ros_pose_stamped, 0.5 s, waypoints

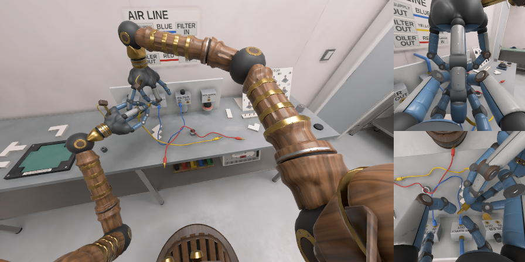R 709 123 283, 0 0 -100, 75 66 0, 24, tips 0 -22 162, 121 0 174, 0 22 162, -121 0 175. L 677 157 278, 66 -76 0, -54 -46 70, 11, tips 0 12 178, 14 1 178, 0 -19 178, -15 1 178. Base. Camera 116 -12 671, 68 -11 -73, -17 -99 0
right_pose: {position: {x: 0.7090, y: 0.1225, z: 0.2830}, orientation: {x: -0.413, y: -0.911, z: 0.002, w: 0.002}}
right_gripper: {position: 0.0242}
right_thumb: {thumb_x: 0.0000, thumb_y: -0.0223, thumb_z: 0.1616}
right_index: {index_x: 0.1209, index_y: -0.0001, index_z: 0.1742}
right_middle: {middle_x: -0.0002, middle_y: 0.0215, middle_z: 0.1621}
right_ring: {ring_x: -0.1210, ring_y: -0.0001, ring_z: 0.1745}
left_pose: {position: {x: 0.6768, y: 0.1572, z: 0.2776}, orientation: {x: 0.705, y: -0.026, z: 0.484, w: 0.518}}
left_gripper: {position: 0.0109}
left_thumb: {thumb_x: 0.0000, thumb_y: 0.0116, thumb_z: 0.1775}
left_index: {index_x: 0.0137, index_y: 0.0010, index_z: 0.1781}
left_middle: {middle_x: 0.0003, middle_y: -0.0189, middle_z: 0.1781}
left_ring: {ring_x: -0.0153, ring_y: 0.0011, ring_z: 0.1779}
base: {forward: 0.0000, left: 0.0000, turn_left: 0.000}

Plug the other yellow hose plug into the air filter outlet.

right_pose: {position: {x: 0.7123, y: 0.1144, z: 0.3530}, orientation: {x: -0.416, y: -0.909, z: 0.000, w: -0.002}}
right_gripper: {position: 0.0341}
right_thumb: {thumb_x: 0.0000, thumb_y: -0.0272, thumb_z: 0.1619}
right_index: {index_x: 0.1445, index_y: -0.0001, index_z: 0.1579}
right_middle: {middle_x: -0.0002, middle_y: 0.0269, middle_z: 0.1625}
right_ring: {ring_x: -0.1458, ring_y: -0.0001, ring_z: 0.1584}
left_pose: {position: {x: 0.6765, y: 0.1574, z: 0.2780}, orientation: {x: 0.705, y: -0.026, z: 0.484, w: 0.517}}
left_gripper: {position: 0.0000}
left_thumb: {thumb_x: 0.0000, thumb_y: -0.0085, thumb_z: 0.1635}
left_index: {index_x: -0.0183, index_y: -0.0022, index_z: 0.1560}
left_middle: {middle_x: 0.0013, middle_y: 0.0150, middle_z: 0.1551}
left_ring: {ring_x: 0.0167, ring_y: -0.0031, ring_z: 0.1559}
base: {forward: -0.0001, left: 0.0000, turn_left: 0.000}
